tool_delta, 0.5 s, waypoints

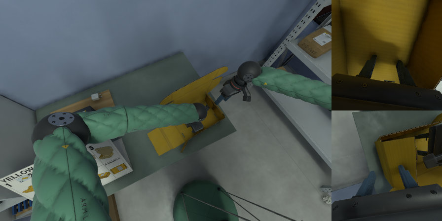R 273 727 365, -27 95 -15, -83 -31 -47, 57. L 120 840 259, 0 100 0, 44 0 -90, 50. Base. Camera 1655, -3 92 39, 100 3 0

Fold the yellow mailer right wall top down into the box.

R500518534511500500505 L499500506500500500500 B500500500
